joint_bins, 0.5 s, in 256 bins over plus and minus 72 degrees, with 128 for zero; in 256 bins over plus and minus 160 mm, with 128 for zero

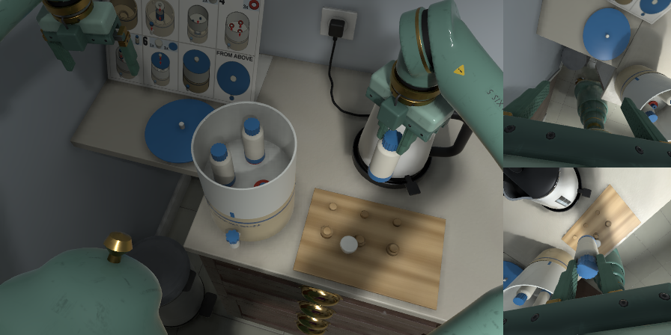R joints 141 49 -120 90 -102 119 -143, 474 -316 325, 0 0 -100, -67 -74 0, 29. L joints 123 22 -96 59 160 -135 88, 560 189 352, 0 0 -100, 0 -100 0, 110. Torso joints 358. Camera 60 -184 919, 49 12 -86, 14 -99 -6

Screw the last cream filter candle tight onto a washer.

130 106 138 118 136 136 135 1 128 128 128 128 128 128 128 255 128
